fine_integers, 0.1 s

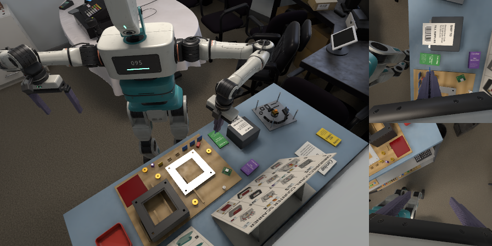R 330 -304 306, 0 0 -100, -1 -100 0, 128. L 335 341 140, -7 -8 -99, 69 71 -11, 2. Base. Camera 929 248 930, -62 -6 -78, 0 100 -7
32975,-30446,30607,31392,-139,25,12800,33494,34123,13957,-11647,-28778,1618,190,0,0,0

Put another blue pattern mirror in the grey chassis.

32968,-30449,30613,31373,-137,34,12800,31656,40338,13848,-11083,-28870,1890,0,-16,4,-3
